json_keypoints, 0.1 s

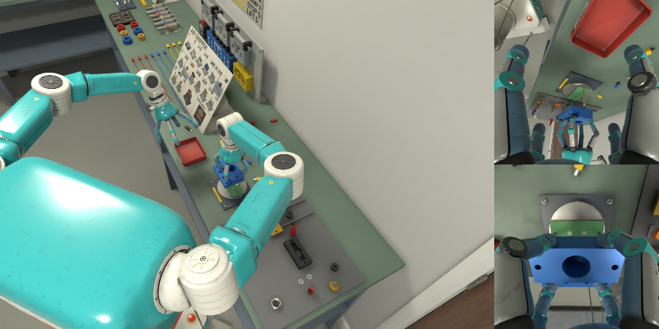R 526 -99 125, 1 0 -100, -100 -9 -1, 64, tips 0 -40 122, 40 0 122, 0 38 122, -38 0 122. L 567 137 167, -8 -44 -90, 81 49 -32, 126, tips 0 73 123, 73 0 123, 0 -73 123, -73 0 123. Base. Camera -145 -409 1057, 59 22 -77, 39 -92 3
{"right": {"points": [524.7, -99.3, 245.0, 567.7, -95.1, 125.4, 483.7, -102.4, 124.7], "thumb": [0.0, -39.7, 122.5], "index": [39.8, 0.0, 122.5], "middle": [0.0, 38.0, 122.1], "ring": [-38.2, 0.0, 122.2]}, "left": {"points": [577.5, 188.9, 275.0, 626.6, 172.7, 144.4, 508.2, 100.6, 190.5], "thumb": [0.0, 72.7, 123.1], "index": [72.8, 0.0, 123.1], "middle": [0.0, -72.8, 123.1], "ring": [-72.8, 0.0, 123.1]}, "base": [0.0, 0.0, 0.000]}

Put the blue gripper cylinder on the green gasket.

{"right": {"points": [521.0, -100.1, 243.4, 558.8, -95.7, 124.4, 489.5, -101.8, 122.6], "thumb": [0.0, -19.1, 116.5], "index": [8.8, -2.0, 112.5], "middle": [2.0, 10.1, 112.2], "ring": [-10.3, -2.0, 113.2]}, "left": {"points": [577.2, 189.1, 275.2, 626.3, 172.8, 144.6, 507.9, 100.8, 190.7]}}
